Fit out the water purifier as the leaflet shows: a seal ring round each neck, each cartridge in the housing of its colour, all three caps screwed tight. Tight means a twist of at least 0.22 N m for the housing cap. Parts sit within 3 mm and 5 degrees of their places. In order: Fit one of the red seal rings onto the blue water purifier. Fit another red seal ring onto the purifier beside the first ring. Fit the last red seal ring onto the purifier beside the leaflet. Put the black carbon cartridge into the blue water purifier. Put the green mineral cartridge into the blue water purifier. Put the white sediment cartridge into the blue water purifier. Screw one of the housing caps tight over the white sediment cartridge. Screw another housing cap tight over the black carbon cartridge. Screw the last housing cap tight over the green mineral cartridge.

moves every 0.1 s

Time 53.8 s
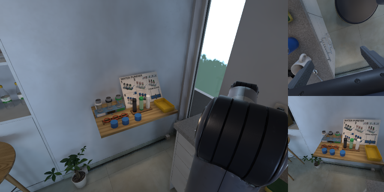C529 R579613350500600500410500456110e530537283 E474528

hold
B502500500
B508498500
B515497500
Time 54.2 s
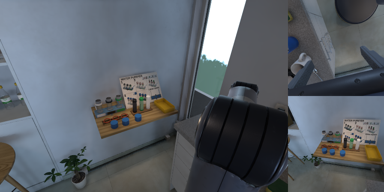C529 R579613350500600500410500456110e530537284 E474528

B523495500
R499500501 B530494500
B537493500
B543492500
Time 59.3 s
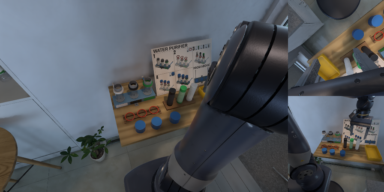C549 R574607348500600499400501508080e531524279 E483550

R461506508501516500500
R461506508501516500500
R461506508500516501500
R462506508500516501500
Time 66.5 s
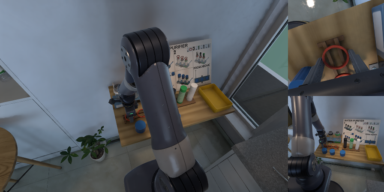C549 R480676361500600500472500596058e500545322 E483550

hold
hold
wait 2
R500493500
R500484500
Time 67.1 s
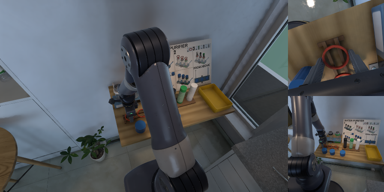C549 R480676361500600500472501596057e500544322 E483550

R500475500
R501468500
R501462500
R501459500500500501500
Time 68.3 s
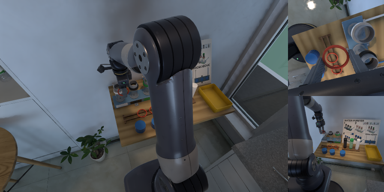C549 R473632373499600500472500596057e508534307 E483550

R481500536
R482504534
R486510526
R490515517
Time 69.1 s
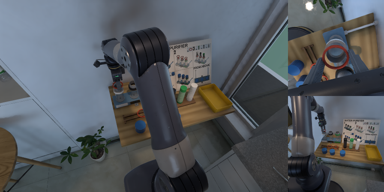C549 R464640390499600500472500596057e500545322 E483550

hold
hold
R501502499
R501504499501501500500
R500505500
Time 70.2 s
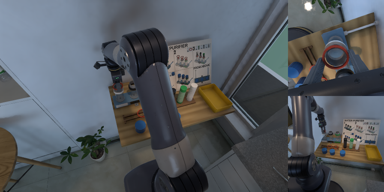C549 R464643390499600501472499596057e500545323 E483550

R501500500
R502501500
R502503500
R501504499499500500500
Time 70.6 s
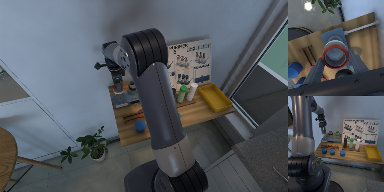C549 R464644390499600500472499596057e499546323 E483550

R500504499
R501504499
R501505499
R501505499
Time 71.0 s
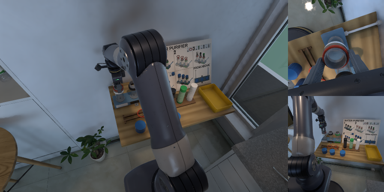C549 R464646390499600500472500596057e499547324 E483550

R501504499
R501503499
R501502500
R501502500
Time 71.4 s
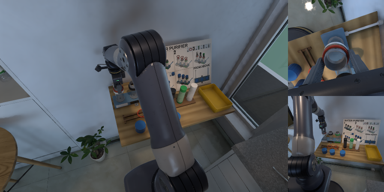C549 R464647390499600500472500596057e499547325 E483550

hold
hold
R501502500500500500517
hold
hold
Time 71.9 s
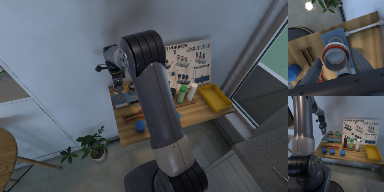C549 R464648390500600500472500596073e499547325 E483550

hold
hold
hold
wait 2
R501492499
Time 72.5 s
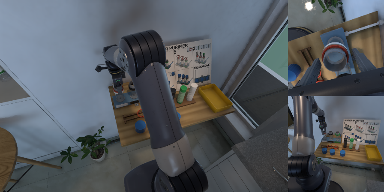C549 R464648390500600500472500596074e499547325 E483550

R501483499
R502474498
R505470496
R516473488
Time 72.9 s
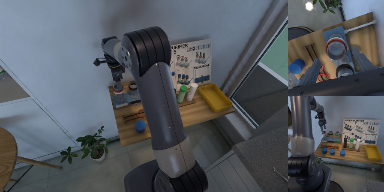C549 R466636389499600500472500596074e501544321 E483550

R528480480
R534490476
R537499475
R537504474
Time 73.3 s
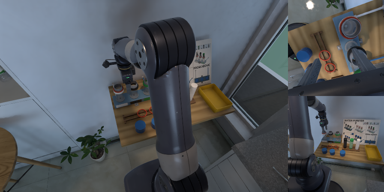C549 R480634379499600500472500596074e509535311 E483550

R536505473
R535509474
R533516477
R526526483
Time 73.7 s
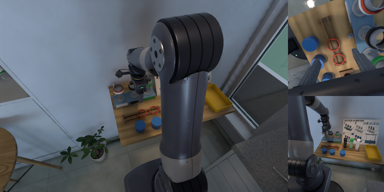C549 R494640368499600500472500596074e516531304 E483550

R517535489
R508540494
R503543497
R501543499
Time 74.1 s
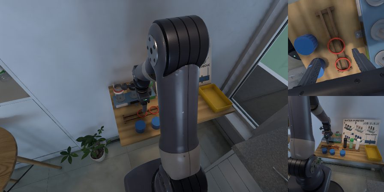C549 R497655366499600500472500596074e515534311 E483550

R500542500
R500536500
R500530499
R501523499
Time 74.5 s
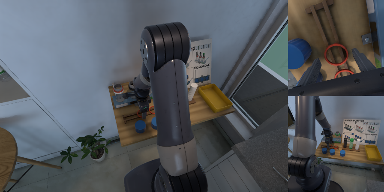C549 R497673366500600499472501596074e511542323 E483550

R501516499
R501507499
hold
hold
hold
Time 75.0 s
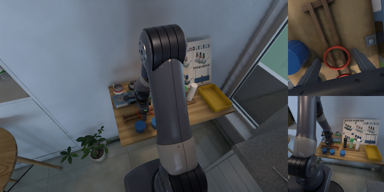C549 R498676366500600500472500596074e510544326 E483550

R500499500500500500496
hold
R501500500500500500496
R501500499
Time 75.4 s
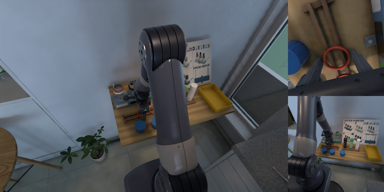C549 R497676366500600500472500596066e510544326 E483550

R501499499500500500496
R500499499
R500500500500500500496
hold
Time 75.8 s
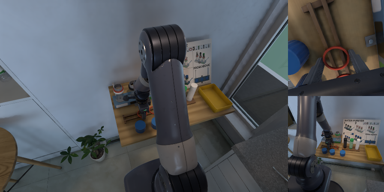C549 R497676366500600499472500596058e510544326 E483550

R501499499500500500496
R501499499
R501500500500500500496
R500500500
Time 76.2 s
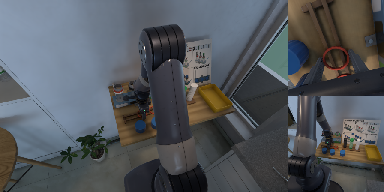C549 R497676366500600499472501596057e510544326 E483550

hold
hold
R501499499
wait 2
R501492500
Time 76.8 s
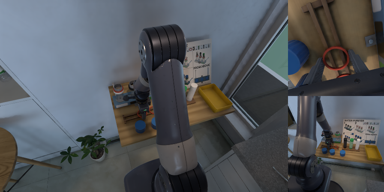C549 R497676366500600499472501596057e510544326 E483550

R501484500
R501475500
R501468500
R500462500
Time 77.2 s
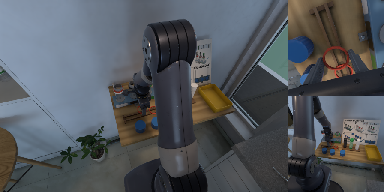C549 R498666366500600500472500596057e512539318 E483550

R500459500
R500457501
R500458502
R498459507
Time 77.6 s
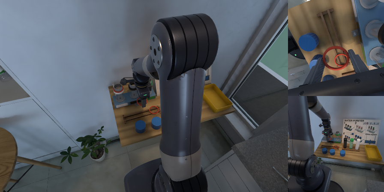C549 R497645367500600500472500596057e516532307 E483550

R495461514
R491469522500500500500
R488477529
R486487535
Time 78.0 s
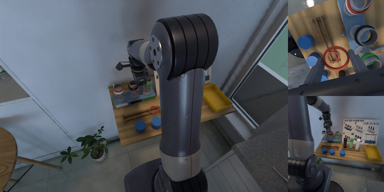C549 R493633378500600499472500596057e516532307 E483550

R484495538
R484502538
R485507535
R489514525
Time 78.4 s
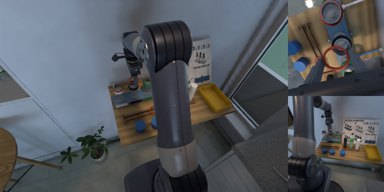C549 R486635394500600499472501596057e511540320 E483550

R494519515
R498518506
R500514500
R500507498
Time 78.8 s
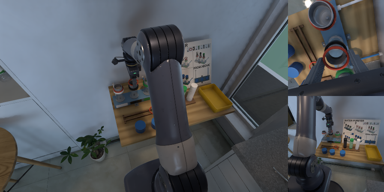C549 R485642396500600500472500596057e509544325 E483550

hold
R501500499
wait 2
R501500499
R501502500
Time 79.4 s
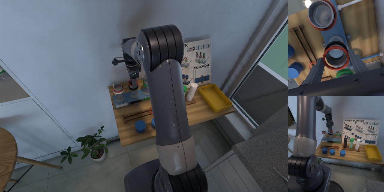C549 R485642396500600500472500596057e509544325 E483550

R500504500
R500505500
R500506499
R501506499501499501500
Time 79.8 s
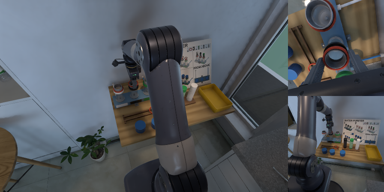C549 R485645397500600500472500596057e508545326 E483550

R501505499
R501503499500500500500
R501503499
hold
